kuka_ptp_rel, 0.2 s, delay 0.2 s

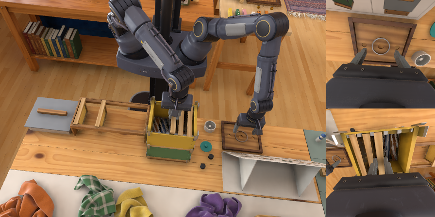R joints -32 55 6 69 -22 70 46, 487 84 264, 0 0 -100, 1 -100 0, 18. L joints 28 43 -11 98 -19 29 -19, 396 439 58, 0 0 -100, 0 -100 0, 82. Torso joints 567. Camera 1058 41 1122, -57 -1 -82, -9 99 6

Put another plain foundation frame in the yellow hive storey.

R: PTP_REL {A1 -0.19, A2 -0.46, A3 -0.45, A4 1.65, A5 -0.60, A6 -2.38, A7 1.06}
R: GRIP(8.9)
